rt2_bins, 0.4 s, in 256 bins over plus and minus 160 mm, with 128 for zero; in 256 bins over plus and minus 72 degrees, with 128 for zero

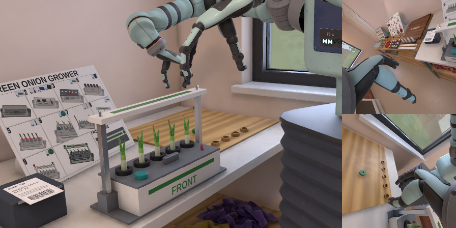R 292 -445 209, 0 1 -100, -96 29 1, 39, tips 13 14 104, 20 65 105, 5 66 105. L 457 114 335, 0 0 -100, -100 0 0, 81, tips 13 10 103, 18 -89 104, 3 -90 105. Base. Camera 753 667 421, -36 -90 -25, -92 38 -5

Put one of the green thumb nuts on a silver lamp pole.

0 89 64 108 128 128 153 130 128 128 128 128 128 128 128 128 128 128 128 128 128 128 128 0 128 128 128 128 128 128 128 128 128 128 128 128
